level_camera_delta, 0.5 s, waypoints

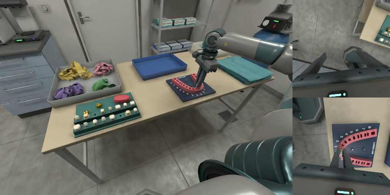R 313 435 571, 0 100 0, -18 0 98, 14. L -553 254 66, 0 100 0, 68 0 73, 128. Base. Head -28 44. Camera 518, 0 69 72, 100 0 0

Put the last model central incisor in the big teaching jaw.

R500514500500499500486 L500500500500500500500 B500500500 E500500
